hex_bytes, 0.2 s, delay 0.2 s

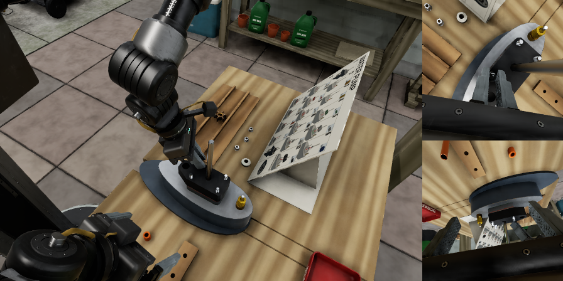R -87 477 160, 35 81 47, -80 0 60, 110. L 0 521 362, 44 90 -2, -4 0 -100, 12. Base. Camera 1468, 4 77 63, 100 -5 0

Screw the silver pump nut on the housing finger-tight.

80080080080080080000D80180180172F8039B3FFC800800800
